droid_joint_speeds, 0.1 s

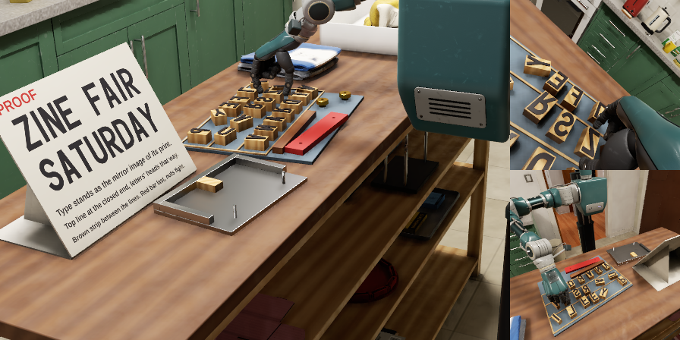R joints 93 73 -109 97 74 -39 25, 569 -357 37, 0 0 -100, 99 13 0, 29, tips 15 17 124, 15 77 125, 7 44 74, -10 40 66, -21 39 60. Torso joints 683. Base. Camera -291 1236 664, 45 -79 -41, -88 -48 -5

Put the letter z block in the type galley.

[-0.02, 0.00, -0.01, 0.01, -0.02, 0.02, 0.02, 0.70, 0.000, 0.000, 0.000, 0.000, 0.000, 0.000, 0.000, 0.000, 0.000, 0.000, 0.000, 0.000, 0.000, 0.000, 0.000, 0.000, 0.000, 0.000, 0.00]
